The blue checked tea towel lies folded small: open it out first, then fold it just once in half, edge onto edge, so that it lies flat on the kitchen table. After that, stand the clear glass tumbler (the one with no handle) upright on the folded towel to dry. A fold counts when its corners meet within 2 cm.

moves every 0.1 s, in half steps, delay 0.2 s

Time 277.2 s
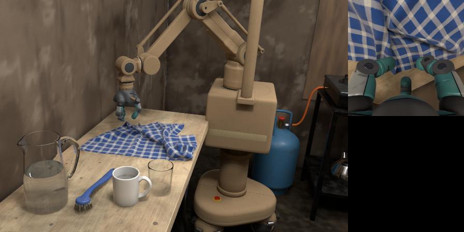C521 R450629586500600501400500491042t500468620i527516619m473516619e524515630

R492548509
R499548501
R500540500
R500524500
hold
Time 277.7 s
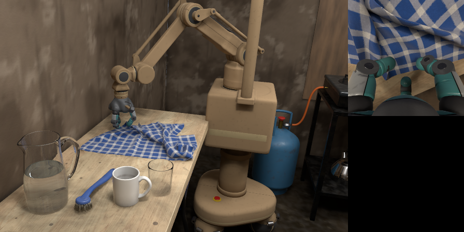C521 R446641590499600501400499491042t500468620i527516619m473516619e517525629

R501500501
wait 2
R500500500
R500504500
R500506500
R500506500
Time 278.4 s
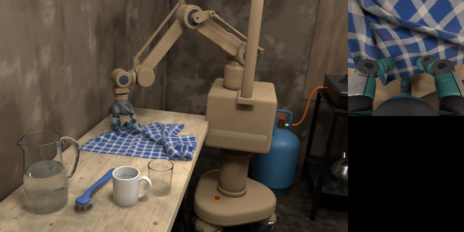C521 R446643590499600501400499491042t500468620i527516619m473516619e517526629

R500506500
R501506501
R501506501
R500506500
R500506500
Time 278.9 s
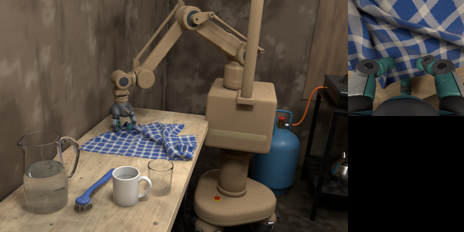C521 R446645590499600501400499491042t500468620i527516619m473516619e516527629

R500500500
hold
hold
hold
hold
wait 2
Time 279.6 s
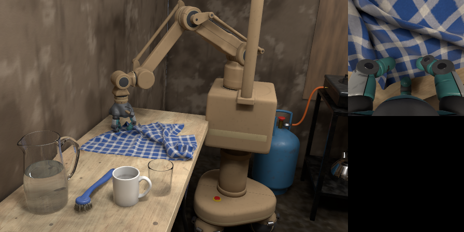C521 R446645590500600501400500491042t500468620i527516619m473516619e516527629

hold
R499502501500498500500
R493502507500490500500
R483502514500482500500
R479502519497478500500
R479502519497478500500
R478502517500478500500
R475502517500478500500
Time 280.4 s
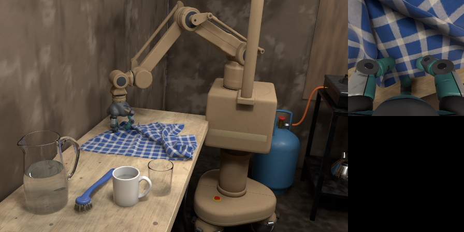C521 R443645593500600500402500478042t500469619i527516619m473516619e515528630

R475502517499478501500
R476502516499478501500
R475502515500478500500m499501501
R475504515500478500500
R475502515499478501500
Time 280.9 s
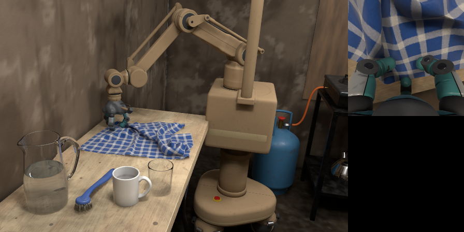C521 R437645597500600500408500460042t500469619i527516619m473515619e512530633

R476502513500480503500
R485502507501486501500
R494502503500494500500m498501501
hold
Rt500499501
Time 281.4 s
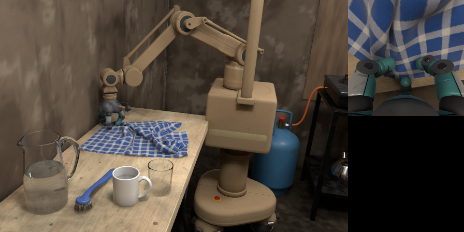C521 R432645599500600500416500446041t500469619i527516619m473515619e510533634

Rm497501502
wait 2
R500478500t500496500i502501500m495503501
R500452500i503502500m494504501
R501434501500500500500m497502500
R509434503501500499500t500500499m500500499
R530444507504500496500
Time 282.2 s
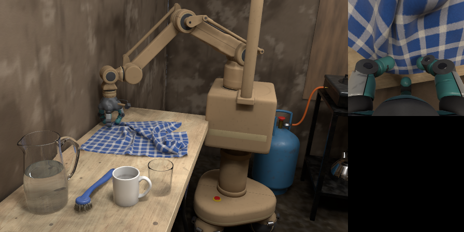C521 R431640599500600500416500446047t500466620i528516619m470517621e511530635

R554458510507500493500t500501500
R578476517507500490500
R592494520507500487500
R601502523508498486500
R602504521508498486500
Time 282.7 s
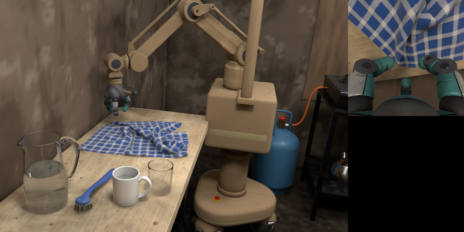C521 R442628602505600504416506446048t500466620i530517619m470517620e518518637

R602502524510500484500
R602502524510500484500
R602504521508500486500
R604504522508500489500
R604504522508500489500
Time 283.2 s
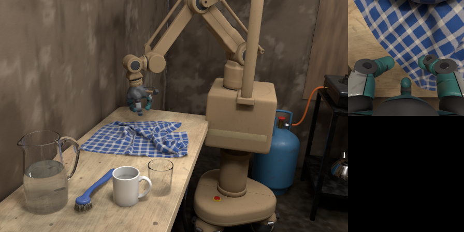C521 R470629608518598511418521447048t500466620i530517619m470517620e528507637

R601502523507500487500
R598502523507500487500
R592502520508500489500
R574504516507500490500
R553502512504498493500
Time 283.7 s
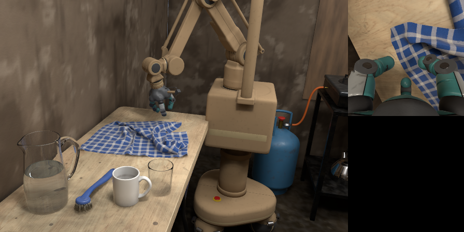C521 R497630614527595518420532448048t500466620i530517619m470517620e535502636

R527500507503500494500
R510500501
hold
hold
R504518499
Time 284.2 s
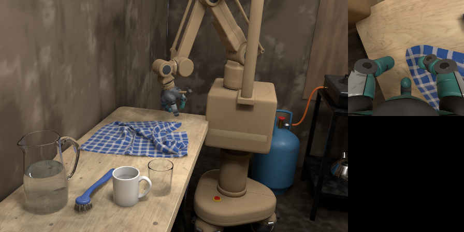C521 R506630616531593520422537449048t500466620i530517619m470517620e536501635

R506536494
R504544493
R503542497
R500536500
R500530500
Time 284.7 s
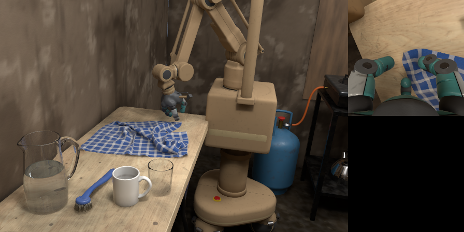C521 R507637615531593520422537449048t500466620i530517619m470517620e531507631

R500516500
hold
hold
R500500500
R500502500
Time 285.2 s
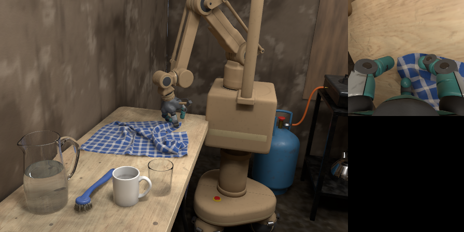C521 R507642615531593520422537449048t500466620i530517619m470517620e529511630

R500504500
R500504500
R500504500
R501504501
R501506501
R500506500
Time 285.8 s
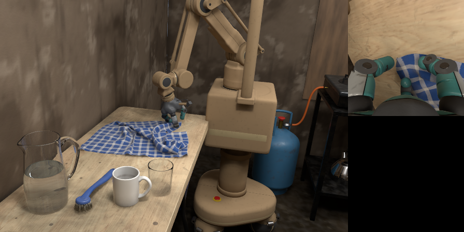C521 R507643615531593520422537449048t500466620i530517619m470517619e528512629

R500500500i500500501
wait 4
Ri501501501m499501501
Rt500502500i500500501m500500501
Rt500505500i496498501m503498501
Rt500508500i493496500m506496500
Rt500511500i491495500m509495500
Rt500506500i495497500m510494500
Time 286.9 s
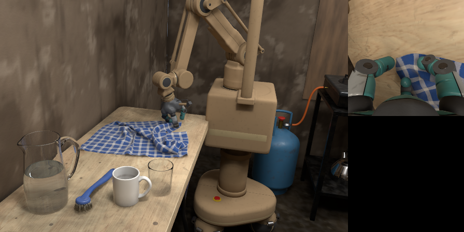C521 R506643615531593520422537449044t500468620i528516620m471516620e528512629

Rt500506500i495497500m505497500
Rt500502499
Rt500506497i493496496m505497496
Rt500502500i498499500m502499500
Rt500502499i497498498m504498498
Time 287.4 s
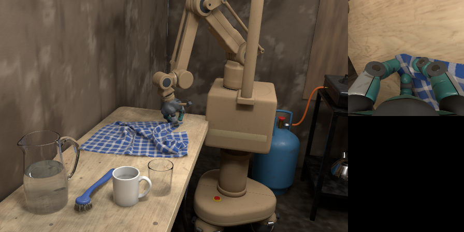C521 R507644615531593520422537449024t500478620i520511620m480511620e528512629

R503500500t500504498i494496496m507496496
Rt500499501i500500501m500500501
hold
R500502500
hold
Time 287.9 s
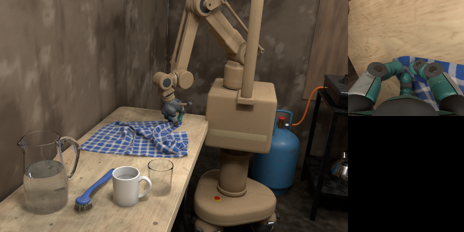C521 R507644615531593520422537449015t500481618i515509618m485509618e528512629

hold
R501500501
Ri501501501
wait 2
R500498500t500504500i498499503m502499503
R500494500t500505500i496498502m504498502
Rt500506500i496498501m504498501
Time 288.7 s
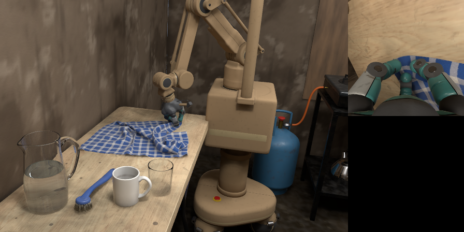C521 R507644615531593520422537449018t500480620i516509620m484509621e528512629

R500498500t500506500m504498499
R496494499t500506499i497498498
R493490496t500506499
R489484492t500505498
R483478489t500504498
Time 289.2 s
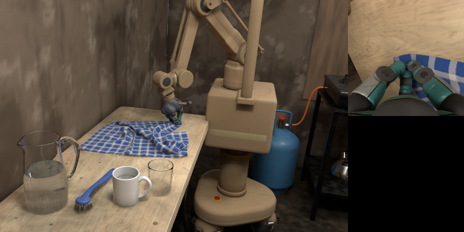C521 R506642614531593520422537449005t500489620i511507621m488507621e529511630

R477472486
R476470485t500502499
R477472483i504502502m497502501
R480476486
R489484492t500499501i502501502m498501501
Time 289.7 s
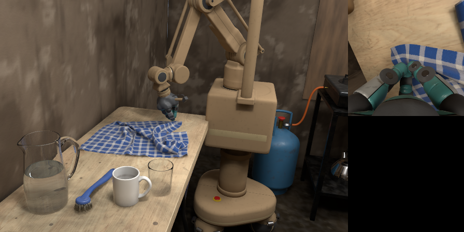C521 R500636611531593521422537449004t500491619i512507621m488507621e531507631

Rt500504498i493496497m506497497
Rt500499501i500500501m501500500
Rt500501499i498499499
hold
hold
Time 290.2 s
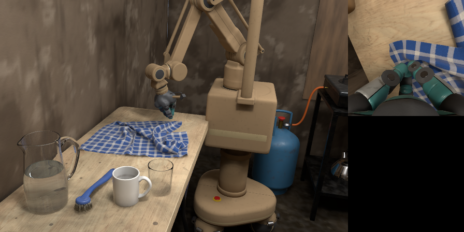C521 R499634610531593520422537449003t500492618i512507621m489507621e532507632

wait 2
Ri501500500m499501500
Rt500505497i491495494m509495494
Rt500512491i482490485m518490485
Rt500512490i482489484m518489484
Rt500507495i490494492m510494492
Rt500501499i498499498m502499498
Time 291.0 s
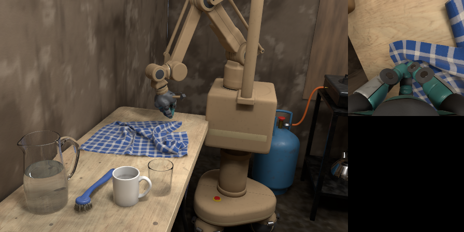C521 R499634610531593520422537449000t500493617i509505620m491505620e532507632

Rt500497501i503502501m497502501
hold
Ri502501501
hold
Rt500507495i490494493m510494493
Rt500513490i481489484m519489485
Rt500515488i479488480m521488481
Rt500509493i487493489m513492489
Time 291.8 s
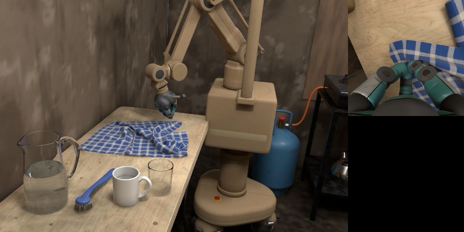C521 R499634610531593520422537449000t500492617i510506619m490506619e532507632

Rt500504497i495497496m506497496
Rt500499500i502501501m498501501
Rt500497501i504502502m496503502
hold
R504504504500496500500t500497501i504502501m496502501
R513516513500492500500t500488503i509505502m491505502
R520524519500490500500t500480503i517510502m481511503
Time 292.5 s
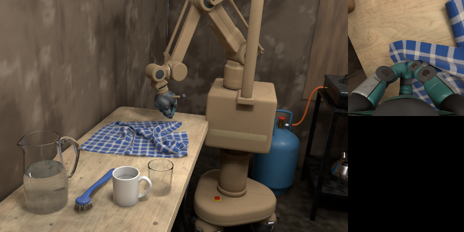C521 R499634610531593520422537449005t500490618i512507621m488507621e532507632

R524528521500488500500t500478501i516509498m481511499
R524526521500488500500t500483499i515508498m484509499
R520524519500488500500t500489499m492505497
R514516514501492499500
R507508507t500498500i502501500
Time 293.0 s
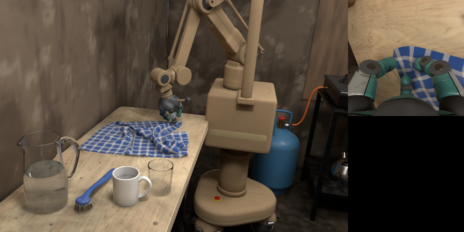C521 R504640614529593523427537442042t500468620i526515620m472516621e530509630

hold
hold
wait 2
R500502500
R500504500
R500506500
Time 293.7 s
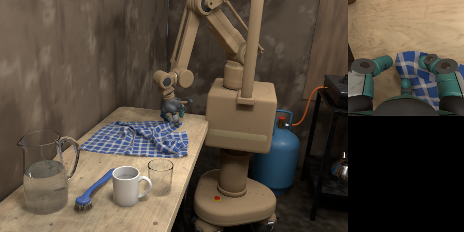C521 R506642616529593525429538440052t500463620i531518619m468518619e529511629

R500504500
R500504500
R500504500
R500506500
R500500500i501501500
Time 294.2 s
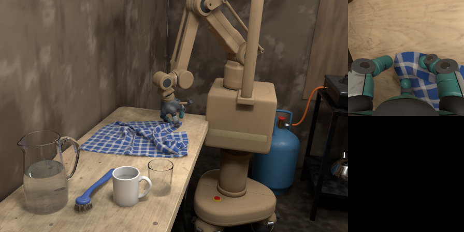C521 R506643616529593525429538440052t500463620i531518619m468518619e528512629

Rm500500501
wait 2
Ri501501501
hold
Rt500503500i499499501m502499500
R500504500t500506500i496498500m505497500
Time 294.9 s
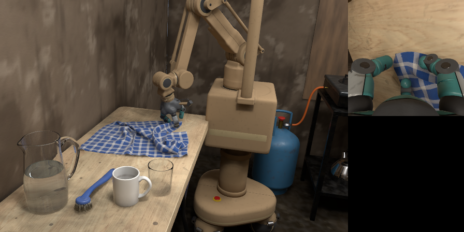C521 R506643616529593525429538440052t500463620i531518619m469518620e528512629

Rt500509500i493496500m508495500
R500504500t500511500i491495500m510494500
R500504500t500512500i490494500m510494501
Rt500505500i490494503m506496502
R499504499t500505500i496498500m505497501
Ri496498502m503498502
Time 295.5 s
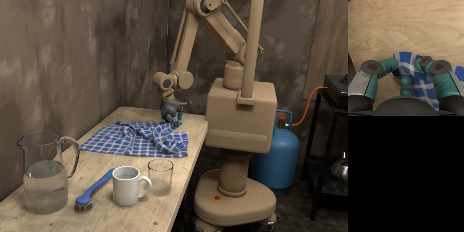C521 R505644616529593524429538440027t500476620i522512620m480512620e528512628

Rt500507497i494496494m509495495
R500504500t500512493i487492489m516491491
R499506499t500511493i487493488m516491491
Rt500505497i494497494m509495496
Rt500499501i497498497m504497498
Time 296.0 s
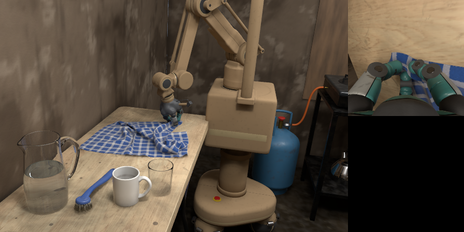C521 R505644615529593524429538440008t500484617i512507617m489507618e528513628

R500500500t500497502i498499498m503499499
R499500499t500497502i499499499m501499500
Rt500497502i499500500m500500501
Rt500497502i500500501m499501501
Rt500500501i499499502
Rt500500501i498499503
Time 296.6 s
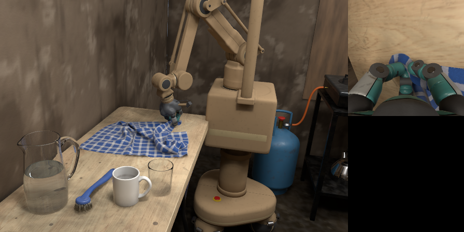C521 R505644615529593525429538440005t500486616i513508617m492505619e528513628

Rt500503500i494497501m502499499
R501498501t500508495i487492493m511494491
R501496501t500514490i479488483m520488481
Rt500514489i477487478m523487477
R500496500t500510493
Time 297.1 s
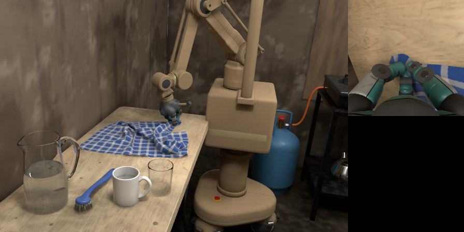C521 R505644615529593524429538440001t500491614i510506620m490506620e528512628

R499496499t500492507i505503503m502499499
Rt500495507
Rt500496506
Rt500501502
Rt500504499
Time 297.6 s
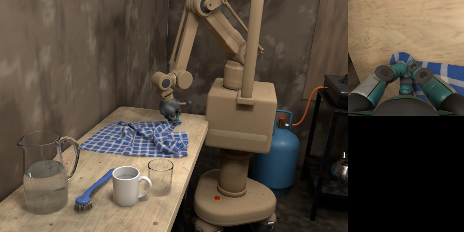C521 R504643615529593525429538440004t500489619i513507622m490506620e528512628

Rt500504498
Rt500504498
Rt500501499i496498498m499501501
R500504500t500497500i497498499m497502502
R497510500t500494501i498499499
R483508500
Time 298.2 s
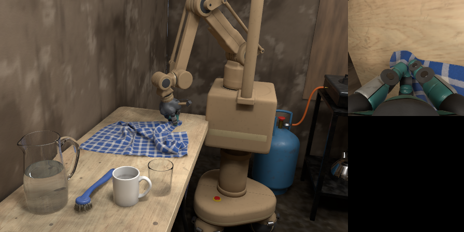C521 R505643615529593525429538440004t500490619i513508622m490506620e528512628

R466506503
R453506505t500498500i502501501
R451506505m497502501
R451506505i503502502
R451506505m496502502
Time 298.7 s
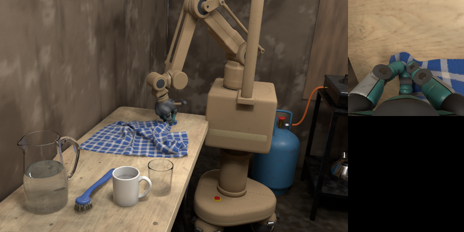C521 R498644615529593524430538440006t500485620i511506621m490506620e526514629

R449506506
R451506508i504502502m495503502
R453506508
R458506506i504503502
R470500505m495503502
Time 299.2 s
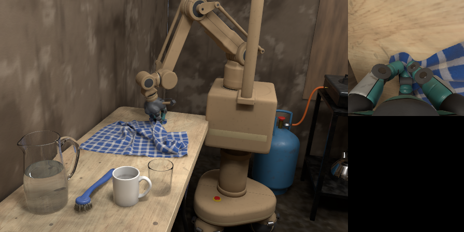C521 R485644617529592524430538440007t500484620i511506621m489506621e521517633

R486492503i505503502m494503503
R499490501m496502502
R501494501i501501501m499501501
Ri499499500
Rm502499499
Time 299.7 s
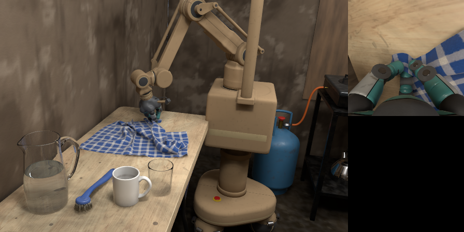C521 R481643618529593524429538440012t500484620i515509622m486508622e520517634

Rt500499500i499499499m499500500
R501486499t500495500i502501499m496502500
R503464500t500491500i507504497m492505498
R504458501496502504500t500489500i510506497m489506498
R506468503492504511500t500488500i515509500m486508499
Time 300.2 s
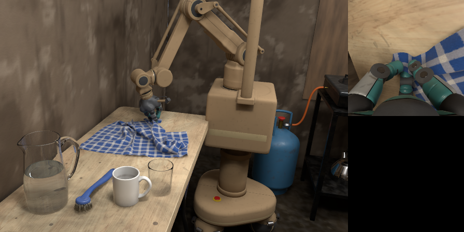C521 R481639618529593525429538440013t500481620i514508621m487508621e522515634

R506480503488506516500t500488500i514508500m486508500
R506484503486506517500t500488500i513508500m486508500
R507486504485508519500t500489500i510506499m489507500
R507486504486508520500t500493500i507504500
R507486504488508519500
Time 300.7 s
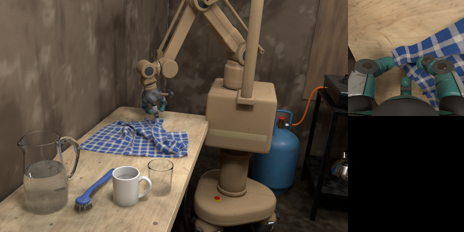C521 R482634618517598513422522441050t500463620i530518619m470517619e529505639

R509484503486506517500
R509486503486506517500
R507488504488506516500
R504492501492504511500
hold
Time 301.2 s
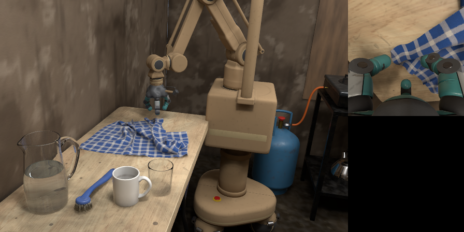C521 R484630619502600501417502444059t500460620i534520620m465520619e535499644

hold
R501500501
hold
hold
R501502501
hold
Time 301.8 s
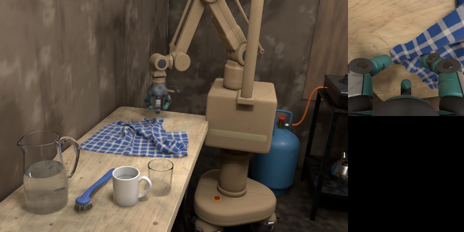C521 R484630619500600500417500445059t500460620i534520620m465520619e536498644

hold
R499502501
R497518509499498501500t500499500i502501500m499501500
R496536516499494501500
R496546516499494501500
R496546510
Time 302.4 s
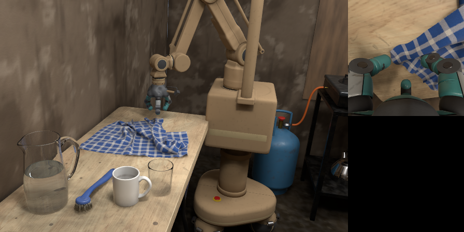C521 R484632620499600499417499444060t500460620i535520620m465520620e534499644

R499540504
R500532503
R501518501
hold
hold
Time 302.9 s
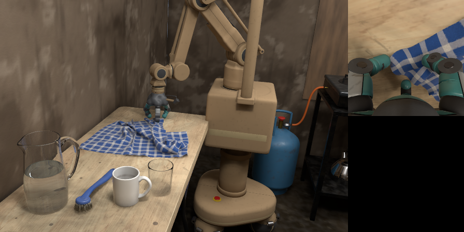C521 R484643622499600499418498442062t500459620i536521620m464521620e525508641

hold
hold
hold
R499498499
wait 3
R500500500
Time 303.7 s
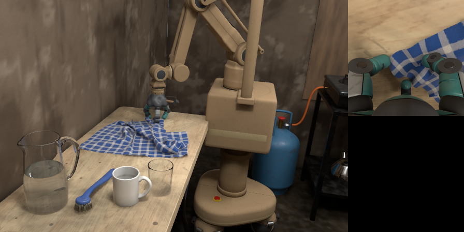C521 R483643622499600499418498442062t500459620i536521620m464521620e526508641

R500502500
R500504500
R500506500
R500506500
R500504500
R499504499
R499504499
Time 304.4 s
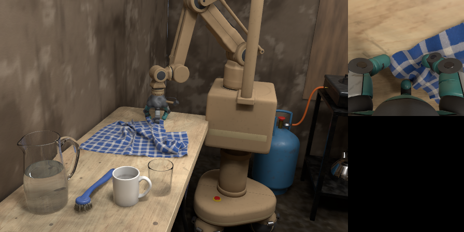C521 R483645622499600499418498442062t500459620i536521620m464521620e525508641

R500500500
R500502500
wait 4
R496504499t500501500i499499500m501499500
Rt500505500i496498500m504498500
R496504499t500508500i493496500m507496500
